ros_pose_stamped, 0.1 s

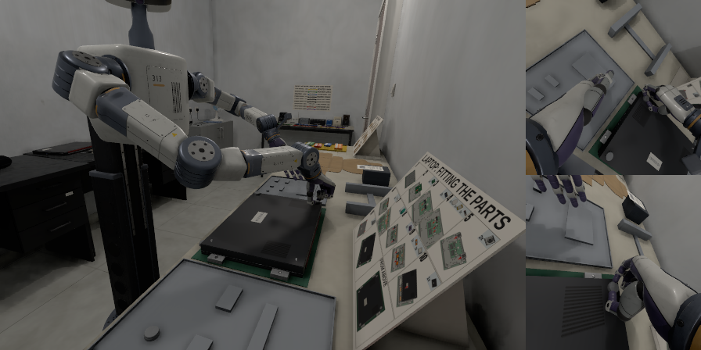R 599 155 19, 1 2 -100, 49 87 3, 8, tips 15 31 107, 19 63 109, 6 45 70, -10 42 62, -21 40 56. L 465 256 111, 30 -81 -50, -54 -58 61, 30, tips 56 -104 74, 27 -143 97, 4 -154 102, -18 -145 97, -40 -123 85. Base. Camera 688 -690 380, -31 90 -30, 94 33 3
right_pose: {position: {x: 0.5990, y: 0.1548, z: 0.0190}, orientation: {x: 0.252, y: 0.968, z: 0.013, w: 0.002}}
right_gripper: {position: 0.0083}
right_thumb: {thumb_x: 0.0155, thumb_y: 0.0310, thumb_z: 0.1074}
right_index: {index_x: 0.0189, index_y: 0.0634, index_z: 0.1088}
right_middle: {middle_x: 0.0064, middle_y: 0.0451, middle_z: 0.0698}
right_ring: {ring_x: -0.0098, ring_y: 0.0421, ring_z: 0.0617}
right_little: {little_x: -0.0210, little_y: 0.0402, little_z: 0.0558}
left_pose: {position: {x: 0.4651, y: 0.2558, z: 0.1108}, orientation: {x: 0.847, y: -0.184, z: 0.267, w: 0.420}}
left_gripper: {position: 0.0295}
left_thumb: {thumb_x: 0.0559, thumb_y: -0.1040, thumb_z: 0.0741}
left_index: {index_x: 0.0268, index_y: -0.1434, index_z: 0.0971}
left_middle: {middle_x: 0.0043, middle_y: -0.1537, middle_z: 0.1017}
left_ring: {ring_x: -0.0177, ring_y: -0.1450, ring_z: 0.0974}
left_little: {little_x: -0.0397, little_y: -0.1229, little_z: 0.0853}
base: {forward: 0.0000, left: 0.0000, turn_left: 0.000}

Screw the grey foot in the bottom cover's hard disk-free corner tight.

right_pose: {position: {x: 0.5987, y: 0.1564, z: 0.0173}, orientation: {x: 0.252, y: 0.968, z: 0.012, w: 0.001}}
right_gripper: {position: 0.0067}
right_thumb: {thumb_x: 0.0175, thumb_y: 0.0290, thumb_z: 0.1064}
right_index: {index_x: 0.0179, index_y: 0.0644, index_z: 0.1078}
right_middle: {middle_x: 0.0064, middle_y: 0.0451, middle_z: 0.0690}
right_ring: {ring_x: -0.0098, ring_y: 0.0421, ring_z: 0.0609}
right_little: {little_x: -0.0207, little_y: 0.0403, little_z: 0.0559}
left_pose: {position: {x: 0.4654, y: 0.2564, z: 0.1104}, orientation: {x: 0.847, y: -0.184, z: 0.267, w: 0.420}}
left_thumb: {thumb_x: 0.0567, thumb_y: -0.1040, thumb_z: 0.0738}
left_index: {index_x: 0.0269, index_y: -0.1434, index_z: 0.0972}
left_middle: {middle_x: 0.0043, middle_y: -0.1528, middle_z: 0.1026}
left_ring: {ring_x: -0.0176, ring_y: -0.1447, ring_z: 0.0977}
left_little: {little_x: -0.0397, little_y: -0.1225, little_z: 0.0853}
